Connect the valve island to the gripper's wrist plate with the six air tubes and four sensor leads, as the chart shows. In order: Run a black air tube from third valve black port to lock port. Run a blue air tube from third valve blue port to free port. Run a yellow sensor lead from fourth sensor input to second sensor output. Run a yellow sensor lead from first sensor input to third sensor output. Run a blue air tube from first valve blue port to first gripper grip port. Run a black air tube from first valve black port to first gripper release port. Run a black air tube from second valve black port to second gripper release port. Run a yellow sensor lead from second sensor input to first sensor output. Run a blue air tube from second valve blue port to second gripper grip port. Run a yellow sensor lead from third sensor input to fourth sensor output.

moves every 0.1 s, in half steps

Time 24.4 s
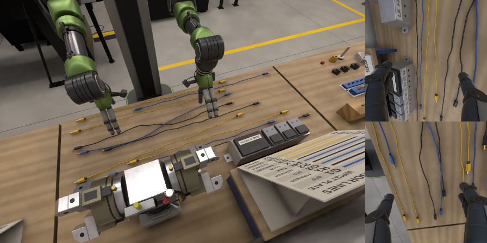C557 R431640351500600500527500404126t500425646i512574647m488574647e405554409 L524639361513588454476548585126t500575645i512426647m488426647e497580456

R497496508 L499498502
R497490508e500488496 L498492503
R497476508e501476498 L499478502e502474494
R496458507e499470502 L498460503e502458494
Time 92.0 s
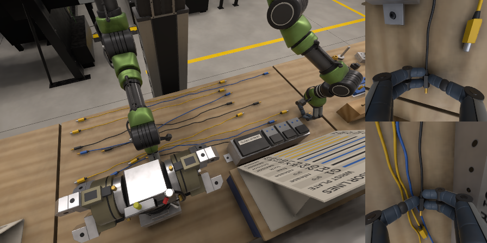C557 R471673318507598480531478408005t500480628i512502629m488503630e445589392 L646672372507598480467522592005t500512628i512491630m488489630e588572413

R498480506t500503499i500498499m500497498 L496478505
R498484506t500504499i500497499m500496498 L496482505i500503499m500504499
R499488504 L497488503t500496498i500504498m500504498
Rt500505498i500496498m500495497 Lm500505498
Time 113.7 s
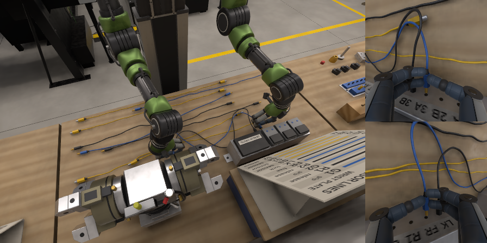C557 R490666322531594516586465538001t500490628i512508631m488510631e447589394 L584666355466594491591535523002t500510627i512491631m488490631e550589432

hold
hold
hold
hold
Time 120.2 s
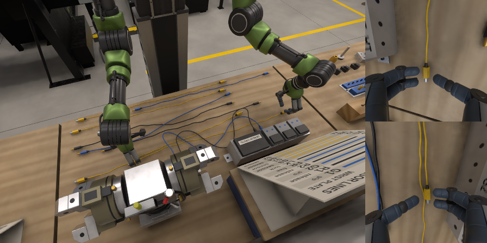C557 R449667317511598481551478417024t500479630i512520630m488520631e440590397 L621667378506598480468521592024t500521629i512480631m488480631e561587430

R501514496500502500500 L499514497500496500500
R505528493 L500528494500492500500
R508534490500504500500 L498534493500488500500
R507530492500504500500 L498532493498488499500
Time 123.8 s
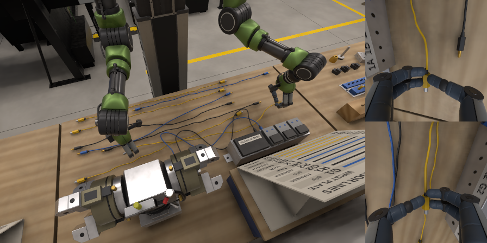C557 R447660324514598483563478425004t500489627i512509631m488512631e439591405 L609660382504598479480522596004t500510627i512491631m488488632e551590439

R480438525502446501500 L394438497498566495500t500491495i500510494m500510494
R484446515504444501500t500509495i500490494m500489493 L397446485498568495500
R487456506505444504500 L398456475499568497500t500490494i500511493m500511494
R492464499505444504500 L399464467501568498500
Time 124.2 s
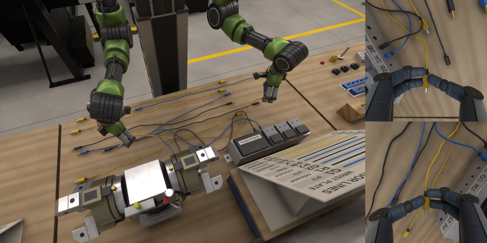C557 R444650327518598490584480450003t500490627i512509631m488512631e439591409 L591650380499597477520522595004t500510627i512491631m488488632e542591449

R495472492503442503500t500509495i500490493m500488492 L400472459502568501500
R497480486501440503500 L402480453506568500500
R497490480501438503500 L403490445507568503500
R500502472501438503500 L404502437512566502500
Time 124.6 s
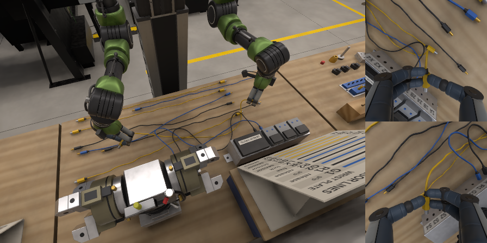C557 R444646325518598499597482483003t500490627i512510631m488512631e439591408 L573647372490598483557519580004t500510627i512491631m488488632e542591449

R502514465501440503500 L405514428510566502500
R505526457501440503500 L408526421508566501500
R509544448501440503500 L413544412504568501500
R513560443499444504500 L421560409502566501500
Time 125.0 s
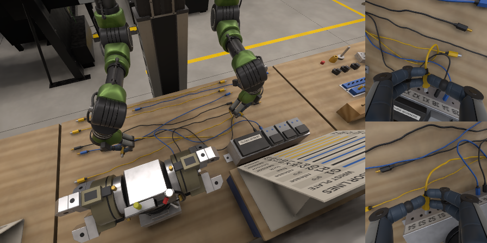C557 R444651317516599507597483520003t500490627i512510631m488512631e440591403 L557651358486599494585515551004t500510627i512491631m488488632e543590438

R515566444499454502500 L440566416500554500500
R514564450497468501500 L462564430500538500500
R512550462497480501500 L482550451498522499500
R509536476 L494536470
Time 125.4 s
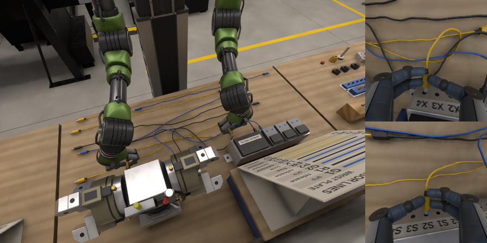C557 R447662308513599510590484541003t500490627i512510631m488512631e441590394 L549662345485599500595515527004t500510627i512491631m488488632e542588425

R507520488498496499500 L499522485497504501500
R504510495t500508496i500489492m500487491 L501512492
R501504498 L501504496
R501500498 L503500497i500512492m500511493
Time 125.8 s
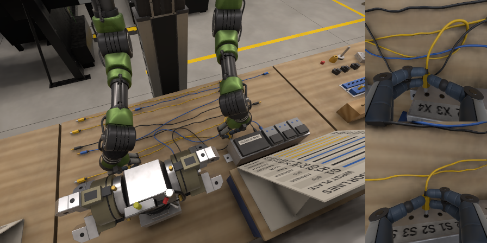C557 R447665306513599510589484543003t500490627i512509631m488512631e442589391 L548665342484599499596515525004t500510627i512491631m488488632e542588423

R501500498
R503498499 L503500499
hold
L500498500
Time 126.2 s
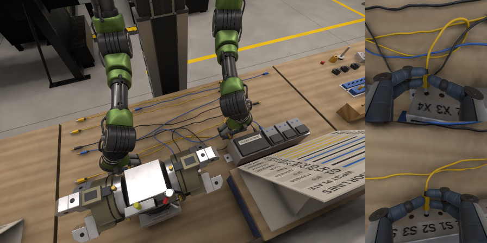C557 R448665305513599510589484543003t500490627i512509631m488512631e442589391 L549666342484599499596515525004t500510627i512491631m488488632e542587422

R499498502
hold
hold
R502498501503500503500t500510495i500487490m500485489 L502498501502496501500t500488493i500514490m500514492
R503498497505502504500t500511495i500486490 L503496499504492500500t500487492m500514491
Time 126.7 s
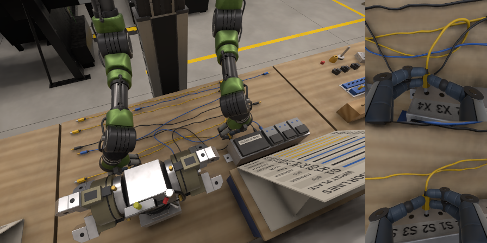C557 R448665305512599511589485543003t500490627i512509631m488512631e442589391 L549665342484599499595515526004t500510627i512491631m488489632e542587422

R504498495m500484489 L504496495i500515489
R505498493 L505498493
R505498493t500511494m500484488 L505500493m500515491
R503498493 L503498493
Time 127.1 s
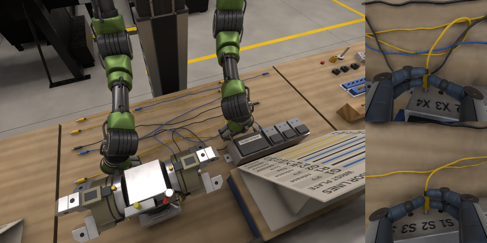C557 R448665304511599512590485542003t500490628i512509631m488511631e443588388 L550665340485599501595515528004t500510627i512491631m488489632e542586419

R503498493 L503498493
R503498493 L503498491
R503496493
L503498493
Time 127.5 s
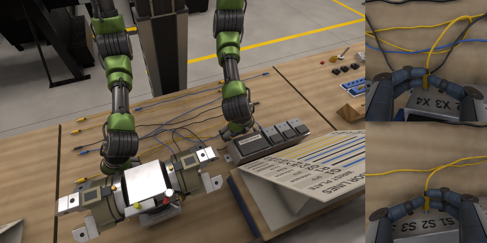C557 R449665303511599512590485542003t500490628i512509631m488511631e443588386 L550665339485599501595514529004t500510627i512491630m488489632e542586417

R502498494
hold
hold
hold
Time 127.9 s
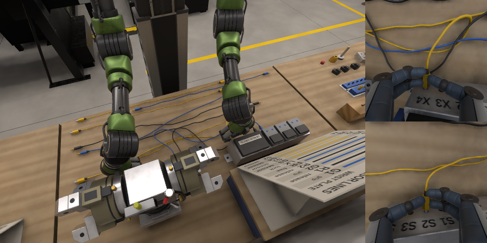C557 R449666303511599512590485542003t500490628i512509631m488511631e443588386 L550665339485599501595514529004t500510627i512491630m488489632e542586417

R504496489 L503496491
R507496481t500510495i500486489 L507496481
R510496474 L510496474
R511494470 L511496470
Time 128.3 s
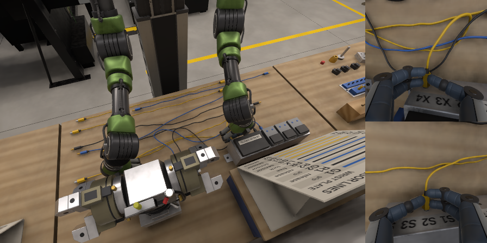C557 R449666302511599513590485541003t500490628i512509631m488511631e443587384 L551665338485599501595514528004t500511628i512491630m488489632e542585415

R511494470 L511496470
L508496477
Rt500513491i500488493m500487492 Lt500486490i500513492m500514490
hold
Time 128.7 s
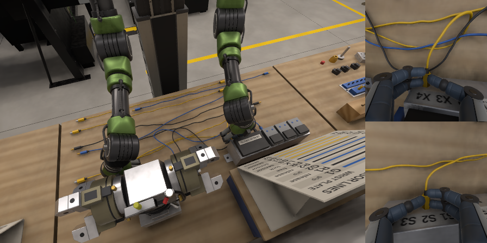C557 R449665301511599513590485541003t500490627i512510631m488512631e444587382 L551665337485599501595514528004t500510628i512491630m488489632e542584413

hold
R504496489 L504496489
R501496498 L501496498
R499496502 L499496502
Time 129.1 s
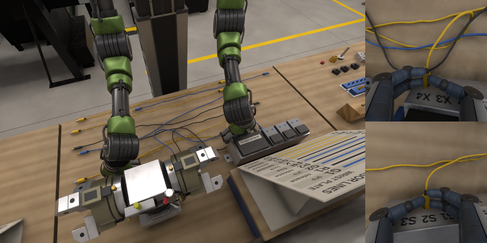C557 R449665301511599512590485541003t500490627i512510631m488512632e444587383 L551665337485599501595514529004t500510628i512491630m488489632e542585414

R500496504t500510493i500490494m500489494 L499496504t500489493i500510494m500511493
R500496504t500504498i500496498m500496498 Lt500496498i500504498m500504498
R501496503t500499500i500501500m500501500 Lt500501500i500499500m500499500
Rt500498500i500502500m500502500 Lt500502500i500498500m500498500
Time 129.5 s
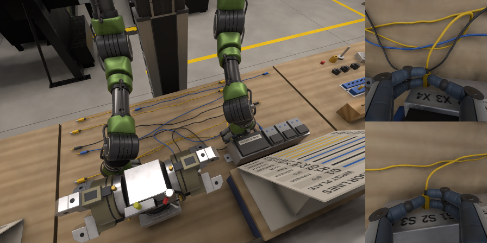C557 R449665301511599512590485542005t500489628i512510631m488512632e443588384 L551665337485599500595514529005t500511628i512491631m488488633e542585416

Rt500496500i500504500m500504500 Lt500504500i500496500m500496500
R499488502t500496500i500505500m500504500 L500490504t500504500i500495500m500496500
R496478505 L500478506500498500500
R485470512500508500500t500494501i500507500m500506499 L502470518499490502500t500506501i500492500m500493499
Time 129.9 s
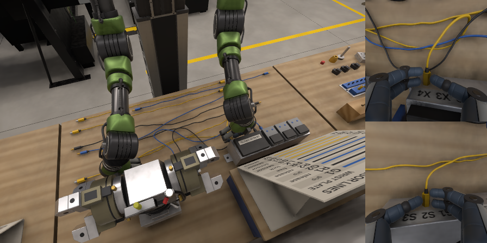C557 R449663301511599512590485542013t500485628i512515631m488516632e443588385 L550663338485599500595515529013t500515628i512486631m488484633e542586417

R475468516500520500500t500494502m500504499 L503468527499478502500m500495498
R460470515501532498500 L507470539499464502500t500505501
R453470512499540497500t500497501 L511472545497452501500
R444476507499548497500i500501499 L515478551497444501500
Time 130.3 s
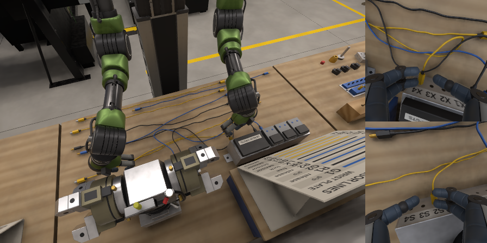C557 R442658303514599509596484523023t500480629i512520631m488520631e441588387 L552658344484599495585516550024t500521629i512480631m488480631e543587423

R440480506499554497500 L517482553497438501500
R436486500499556497500 L518488554497434501500
R437490498498558499500 L518492554493434502500
R437494498498558499500 L521496553489434502500
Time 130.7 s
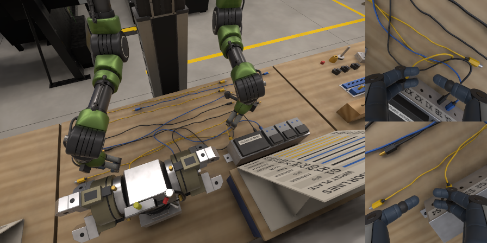C557 R431656303518598502598482490024t500479629i512520630m488520631e439588386 L555656353487598486559519578024t500521629i512480631m488480631e543589431

R437498496498558499500 L521500553485436501500
R437502496498558499500 L520502550485434501500
R440506495498556499500 L518506549485434501500
R441508493496556499500 L519510547489434502500
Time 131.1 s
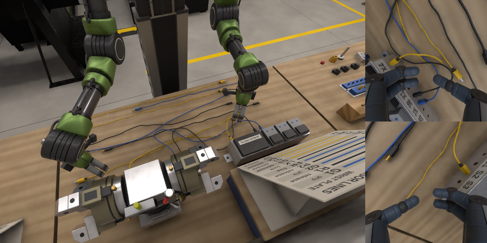C557 R420656301518598494588481457024t500479629i512520630m488520631e436587383 L559656361495596473524527593024t500521629i512480631m488480631e543591443

R441512491496556499500 L519514546492434504500
R443516492496556500500 L520516544499434504500
R444520490497554501500 L520520544502432505500
R445526492497554501500 L520526544507432505500
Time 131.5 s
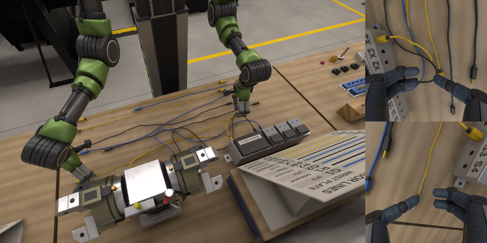C557 R410660299515598486568480430024t500479629i512520630m488520631e432586378 L562659369505596472484528595024t500521629i512480631m488480631e541591450

R446530491497554501500 L520532544511436504500
R455532496497546501500 L516534536511446504500
R465528496497534501500 L513532528509460503500
R477522500498522499500 L508524518506474502500
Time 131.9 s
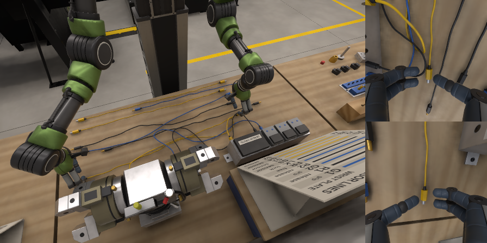C557 R402666298510598482548479415024t500479629i512520630m488520631e428583373 L565665375510598481455522587024t500521629i512480631m488480631e541591451

R487514500498512499500 L504514512502486501500
R495506502500506500500 L504506508
hold
L501500503
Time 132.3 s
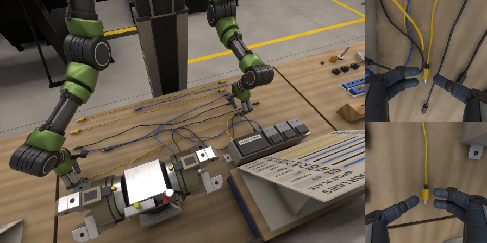C557 R401667298510598481544479413024t500479629i512520630m488520631e427582372 L565667376511598481451521585024t500521629i512480631m488480631e541591451

hold
hold
R502504501 L503500499t500496501i500505500m500505500
R502508501500504500500
R502512501 L505500498500502500500t500496500i500505500m500505500
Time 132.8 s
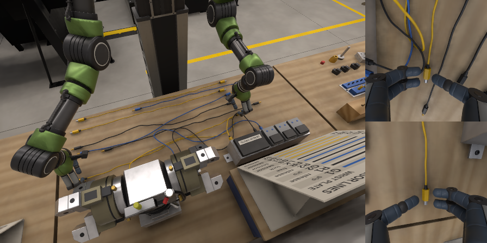C557 R401668297510598481543479412024t500479629i512520630m488520631e427582371 L566667375511598481451521585017t500518630i512484631m488483631e541591451

R502512501500506500500 L505498498t500495500i500505500m500505500
R502512501 L505498498500502500500t500495500i500505500m500505500
R503512499498506499500 L502500501500502500500t500495500i500505500m500505500
R502512501 L501508503t500498499i500502499m500502499
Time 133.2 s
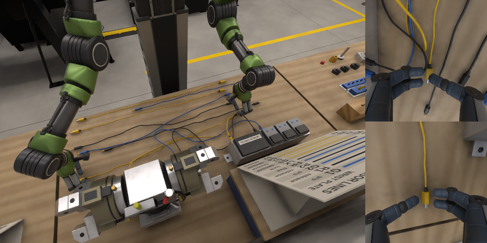C557 R401671297509598481541478411024t500479629i512520630m488520631e427581370 L566667374510598481453521585007t500512630i512489631m488489631e541591450

R502510501500506500500 L501516503t500494496i500505497m500505497
R502508501 L501522503t500498499i500502499m500502499
R503508499500506500500 L501524503t500497499i500503499m500502499
R504508501 L501518503t500501501i500500499m500499501
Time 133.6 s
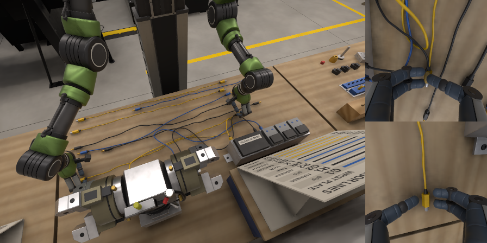C557 R402673296509598481538479410024t500479629i512520630m488520631e426581368 L566671374510598481453521586002t500509628i512489630m488491629e542591449

R504506501499506502500 L501512503t500506501i500496500m500494501
R503506503 L501510503t500510502i500493501m500491502
R501506503500506500500 L501512503i500493501m500492501
R501506503 L502514501
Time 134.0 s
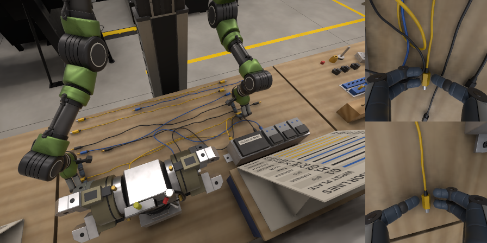C557 R402673296508598480535479409022t500480628i512520630m488520631e426580367 L566673375510598481453521586018t500518629i512483631m488483631e542591448

R502506501500506500500 L501514498
R504506501t500498502
R504506501t500502502i500496500m500495499 Lt500497501i500505500m500504500
R504508501t500503502 L500506500m500505500
